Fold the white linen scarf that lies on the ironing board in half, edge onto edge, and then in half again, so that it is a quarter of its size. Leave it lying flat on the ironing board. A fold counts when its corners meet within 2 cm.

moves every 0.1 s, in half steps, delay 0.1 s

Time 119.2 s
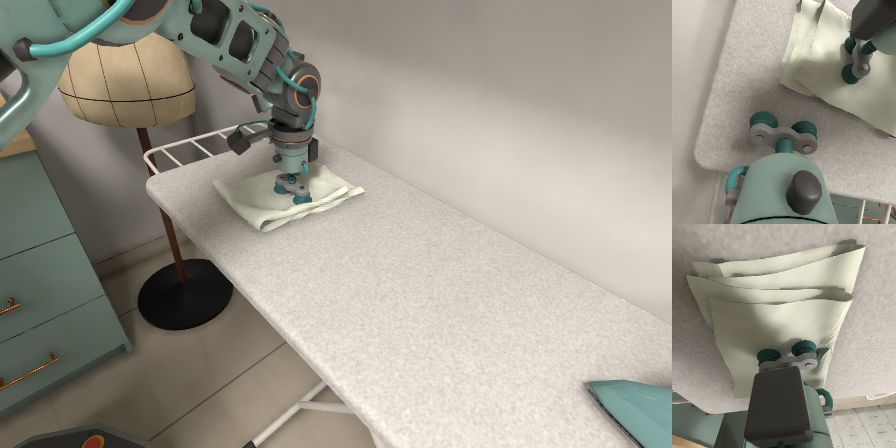C539 R488592382500600500575500434040e465504315 L483584419536587466427503431040e395515400

R508502507
hold
hold
hold
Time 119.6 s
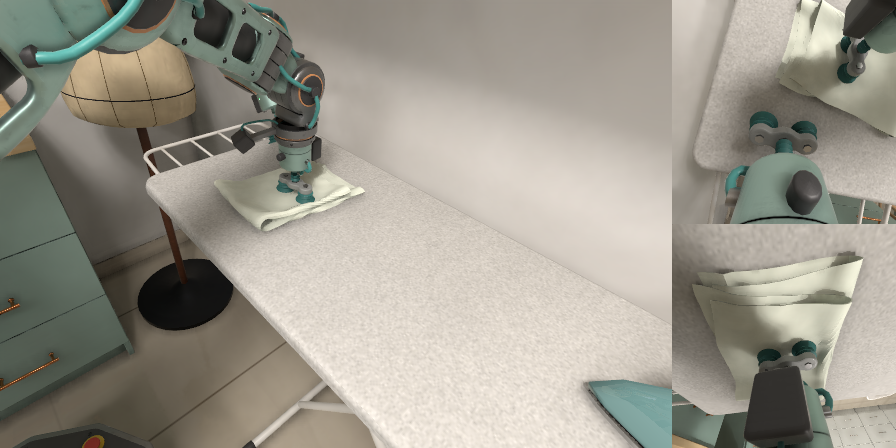C539 R489592383500600500575500433040e465505316 L483584419536587466427503431040e395515400

R503500503
R505500504
R506502506
R506502506
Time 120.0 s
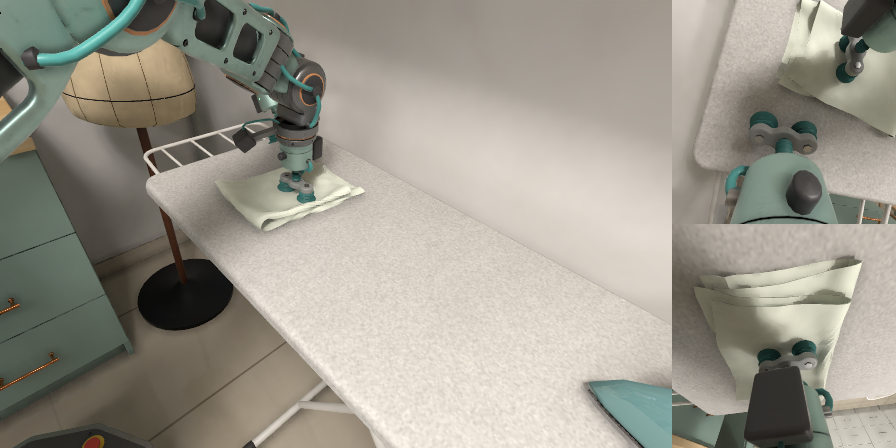C539 R490592384500600500575500433040e464505316 L483584419536587466427503431040e395515400

hold
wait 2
R502504501
R503508499
R501508496500502500500
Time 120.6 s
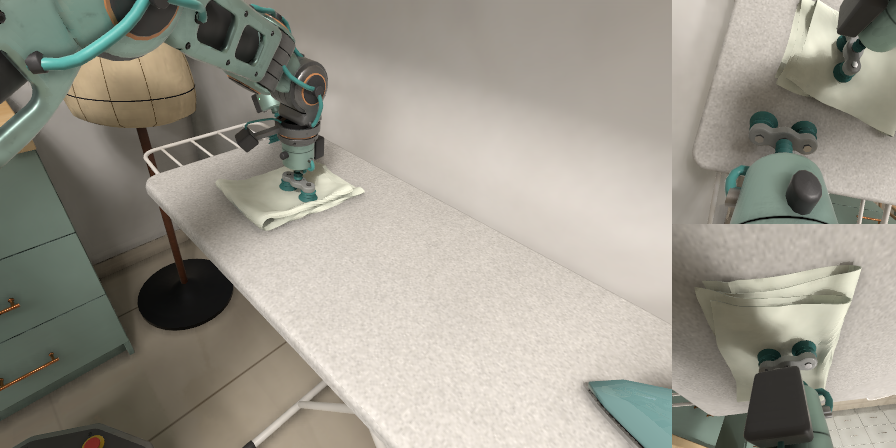C539 R490592384500600500575500433040e465506317 L482584419536587466427503431040e395515400

R501506496500506500500
R503504497
hold
hold
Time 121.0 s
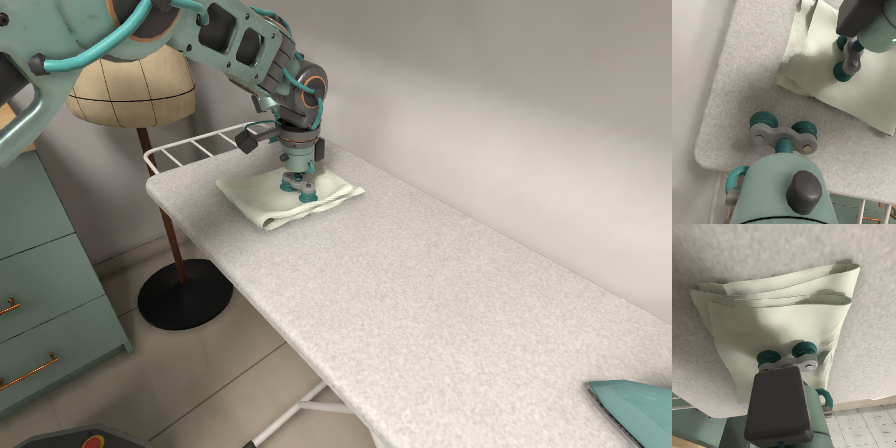C539 R490593384500600500573500432040e465506316 L482584419536587466427503431040e395515400

hold
R499502496
R496502492
R495504490500502500500
R494504492
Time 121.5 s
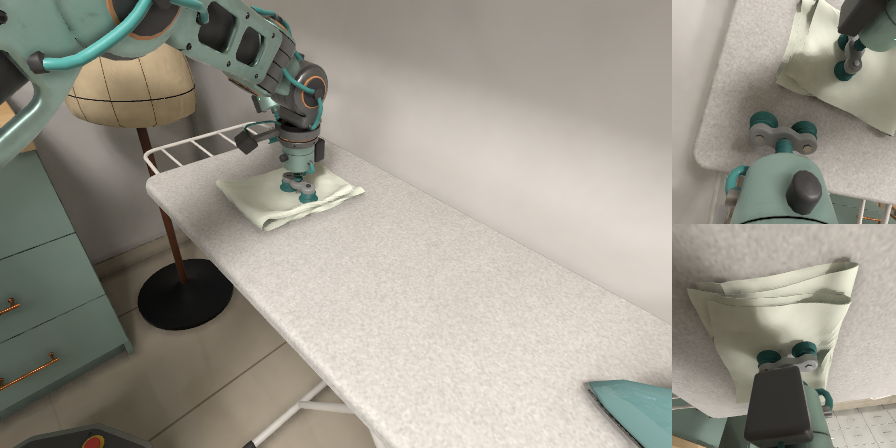C539 R490593383500600500573500432040e465505316 L483584419536587466427503431040e395515400

R494502492500502500500
R494502494
R496502494
hold
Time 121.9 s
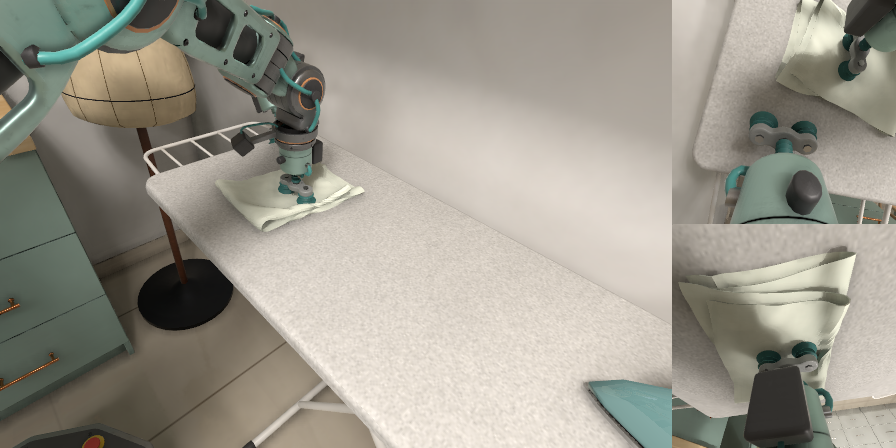C539 R489593382500600500572500431040e465504315 L483584419536587466427503431040e395515400

hold
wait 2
R498498499
R498494499
R501496503
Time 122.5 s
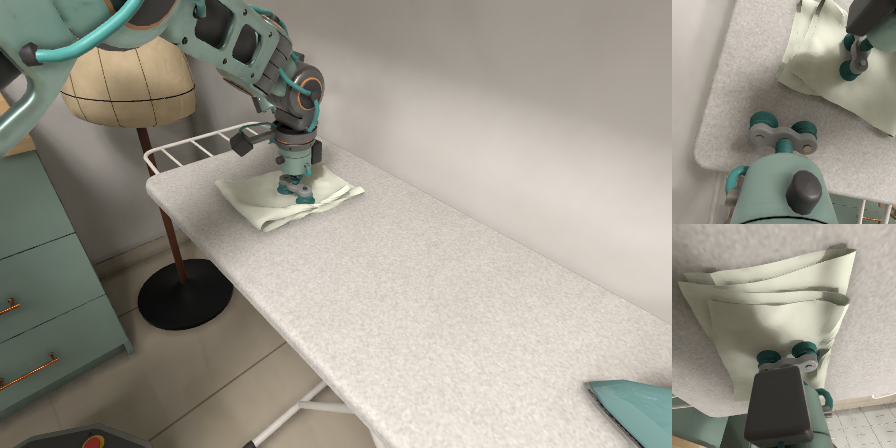C539 R489592382500600500572500431040e465503315 L483584419536587466427503431040e395515400

R502500505
R504500508500498500500
R504500508
hold
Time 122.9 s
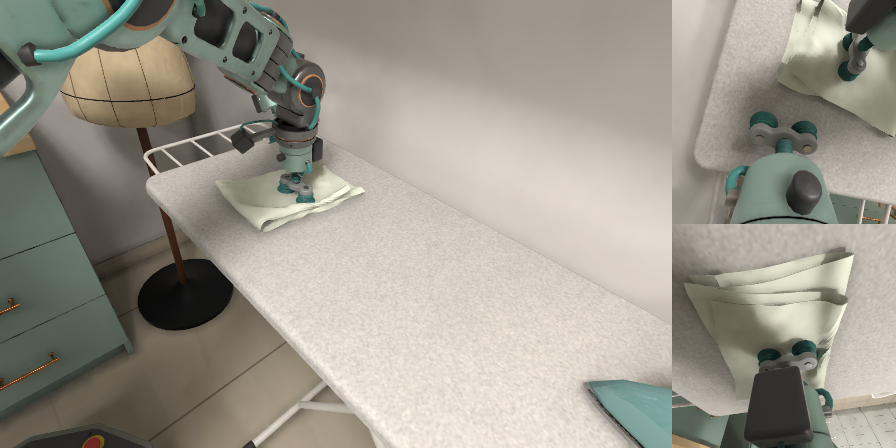C539 R489592383500600500573500431040e465504315 L483584419536587466427503431040e395515400

hold
hold
R501500503500498500500
R502500505
R502502505500498500500
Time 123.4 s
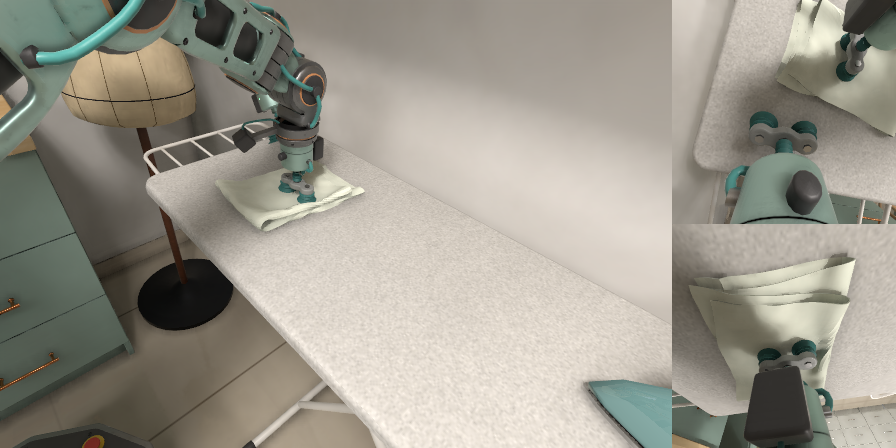C539 R490592383500600500573500432040e465505316 L483584419536587466427503431040e395515400

R502502505500498500500
hold
hold
hold
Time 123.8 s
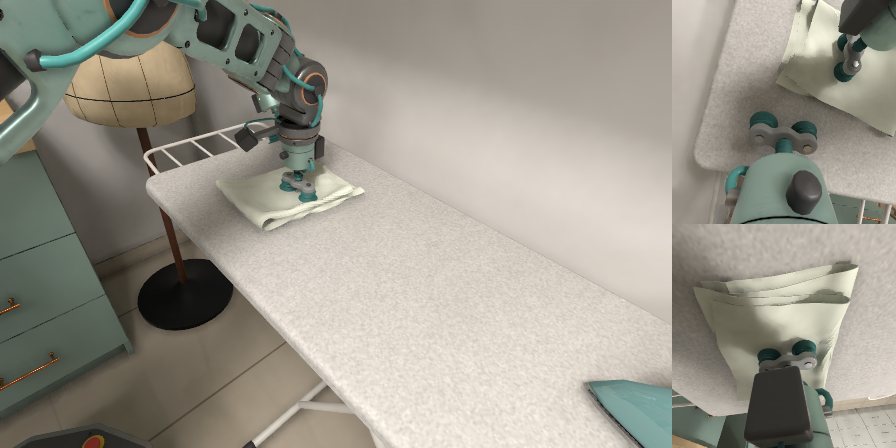C539 R490592384500600500574500433040e464505316 L483584419536587466427503431040e395515400

R500486500
R500472500
R500460500
R505456493
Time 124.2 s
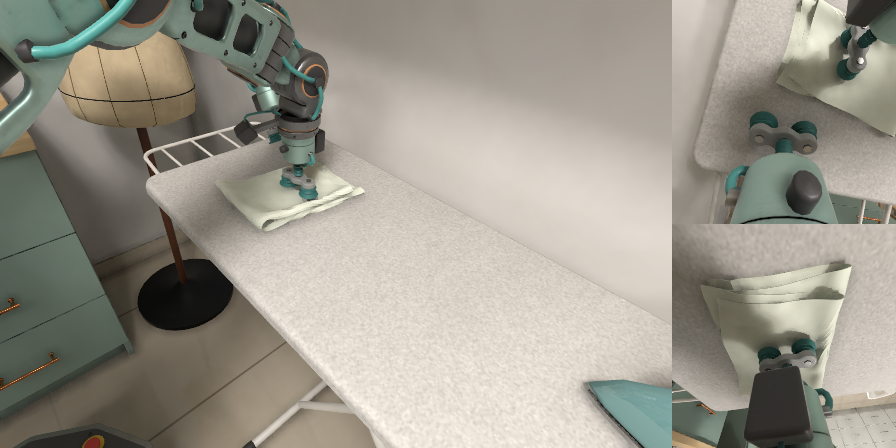C539 R490587384500600500574500433040e463503315 L483584419536587466427503431040e395515400

R521448469
R540442444500498500500
R551444427
R551452418
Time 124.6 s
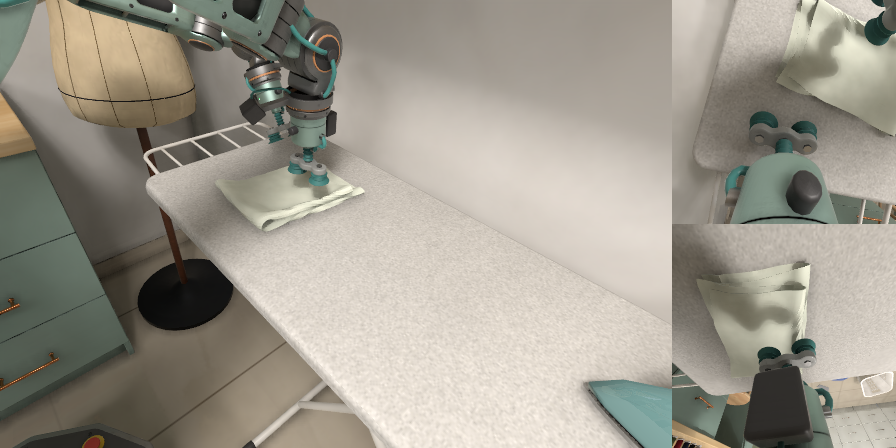C539 R497576374501600500575500433040e466494307 L483584419536587466427503431040e395515400

R552462412
R553468408497502501500
R550472403497504501500
R548476398499506502500
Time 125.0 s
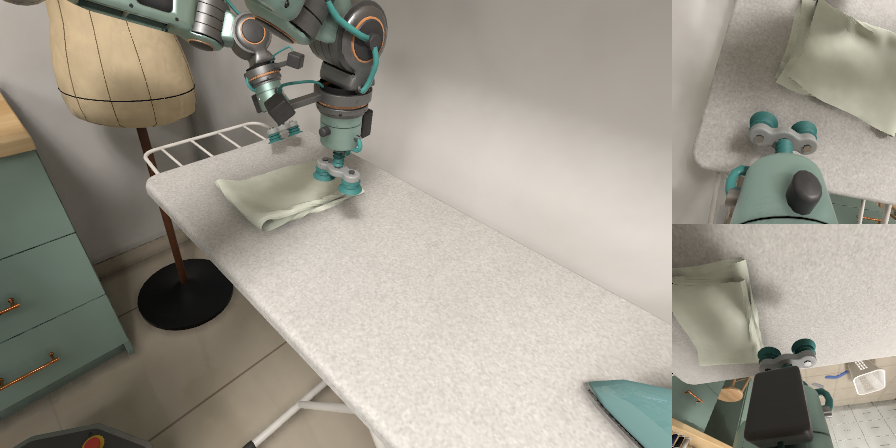C539 R508569356500600500574500433040e470485292 L483584419536587466427503431040e395515400

R543480394500506500500
R541484394500508500500e518472424
R537488392498508499500e516476423
R533492399497508501500e511482430
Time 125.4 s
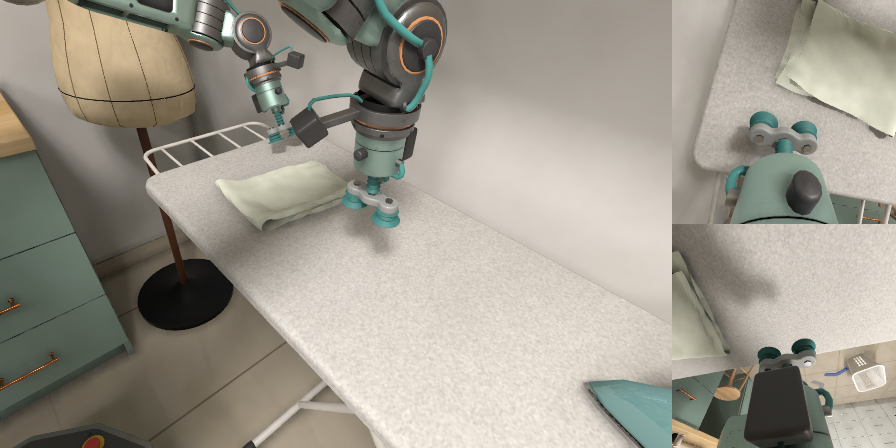C539 R517565333500600500570500429040e474478276 L483584419536587466427503431040e395515400

R520496435e504488459
R508498475
hold
hold
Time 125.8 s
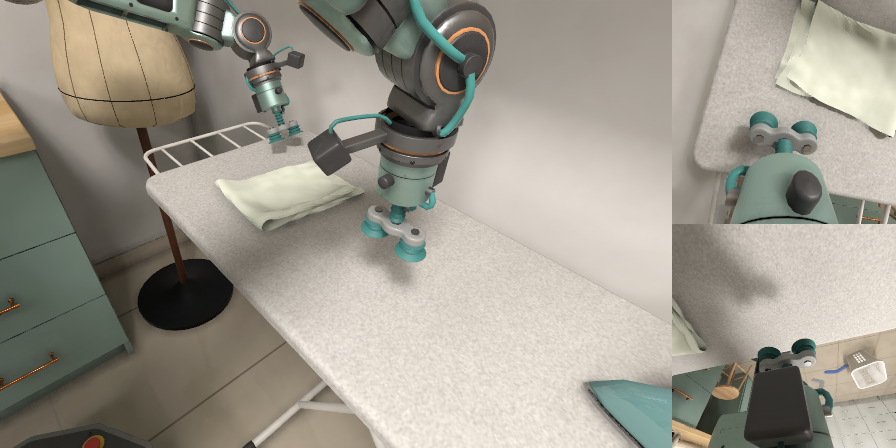C539 R520565325500600500569500427040e474477270 L483584419536587466427503431040e395515400

R499500502500502500500
hold
L480486502
L444466510498500499500
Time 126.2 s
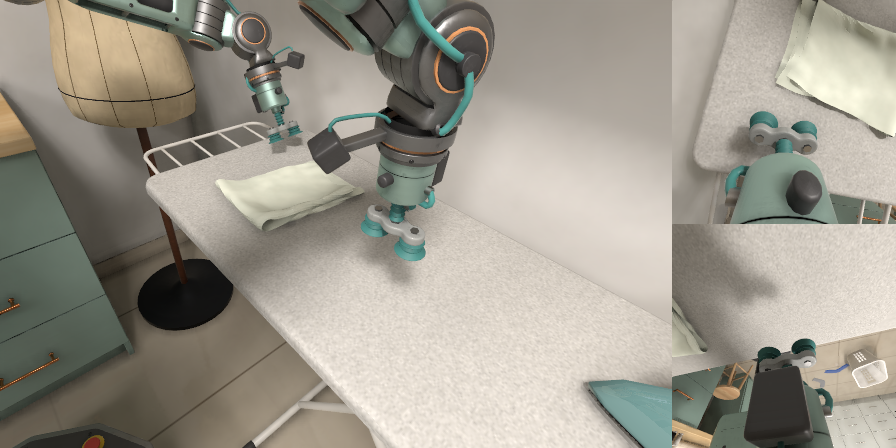C539 R520565325500600500568500427040e474477270 L481583419536587466427503431040e394513400

L416446516
R496498499 L406440516e430424501
L406440516e432428495
L408444515
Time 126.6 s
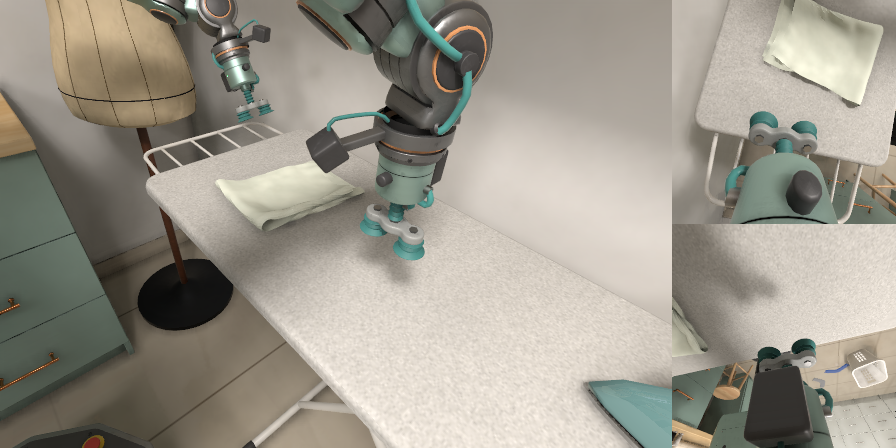C539 R520565325500600500568500427040e474477270 L463572422537586466428503431040e380498401

L410444515
L408444515
L426454512
L462476506
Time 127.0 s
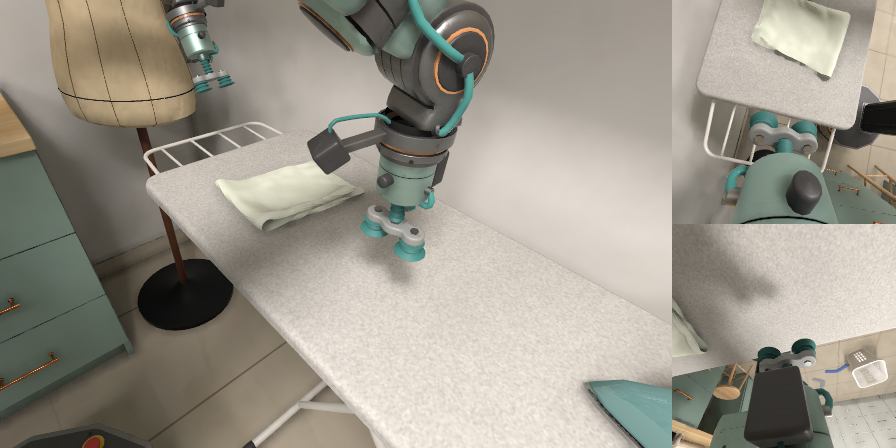C539 R520565325500600500568500427040e474477270 L446561425537586466428503431040e366487399

hold
L502502501499500502500
hold
hold
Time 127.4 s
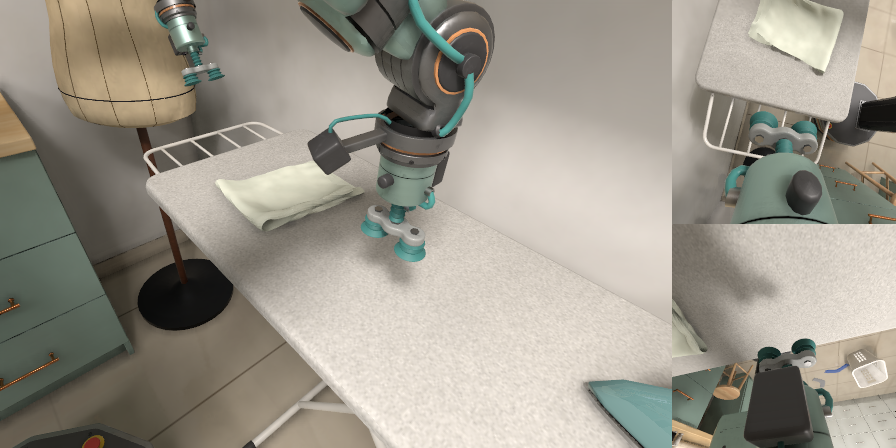C539 R520565325500600500568500427040e474477270 L445560425536586465428503431040e365486399

hold
hold
hold
hold
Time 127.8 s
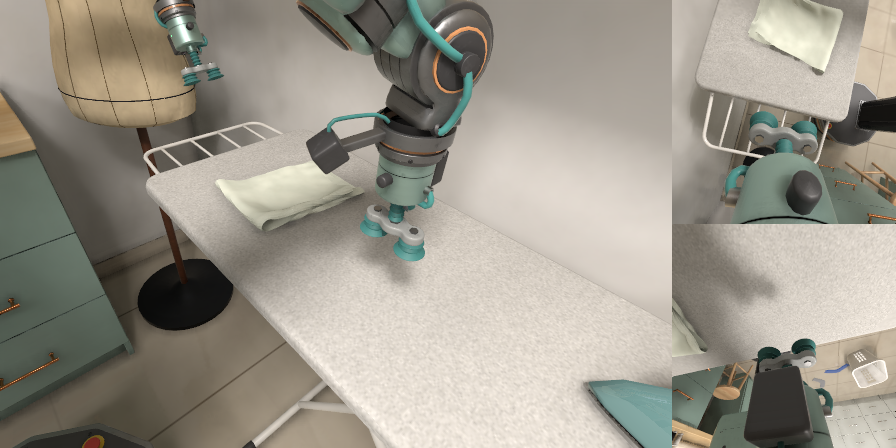C539 R520565325500600500568500427040e474477270 L445560425536586465428503431040e365486399

hold
hold
hold
hold
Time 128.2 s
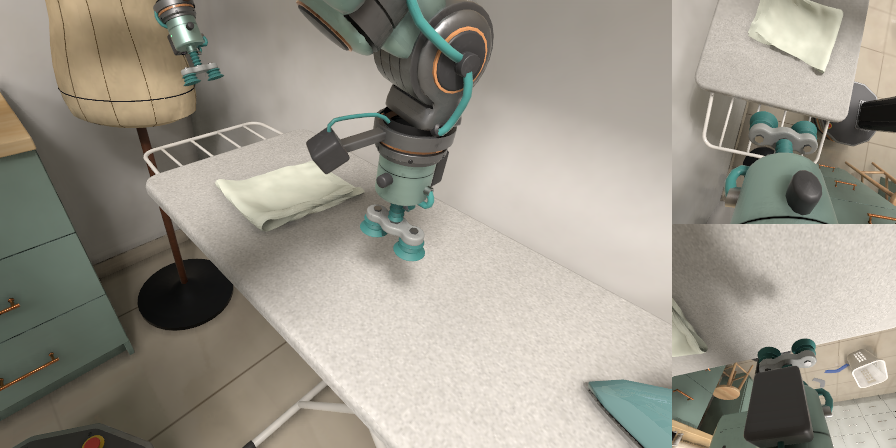C539 R520565325500600500568500427040e474477270 L445560425536586465428503431040e365486399

hold
hold
hold
hold
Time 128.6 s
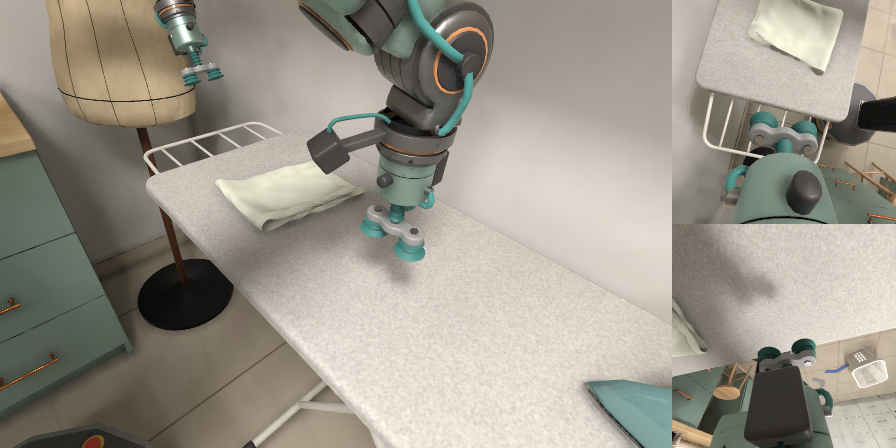C539 R520565325500600500568500427040e474477270 L445560425536586465428503431040e365486399

done
